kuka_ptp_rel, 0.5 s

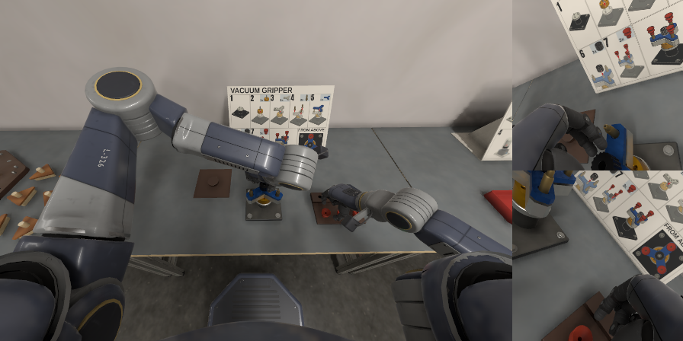R joints 97 75 -108 131 56 -51 18, 354 -246 64, 0 0 -100, 92 39 0, 27, tips 15 18 124, 15 76 126, 6 44 74, -10 40 66, -22 39 59. L joints -3 103 -101 101 73 -102 132, 403 -29 146, 0 -1 -100, -87 -50 0, 35, tips 15 -22 124, 23 -71 125, 7 -72 125, -10 -40 66, -21 -39 59. Torso joints 554. Base. Head 0 52. Camera 108 -3 588, 61 0 -79, 0 -100 0

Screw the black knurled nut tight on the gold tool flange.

R: PTP_REL {A1 0.18, A2 -0.26, A3 -0.51, A4 -0.27, A5 -0.34, A6 0.34, A7 -0.25}
R: GRIP(26.7)
L: PTP_REL {A1 -0.30, A2 -0.30, A3 -0.24, A4 -0.43, A5 -0.06, A6 -0.19, A7 0.37}
SET_torso({t1 2.2})
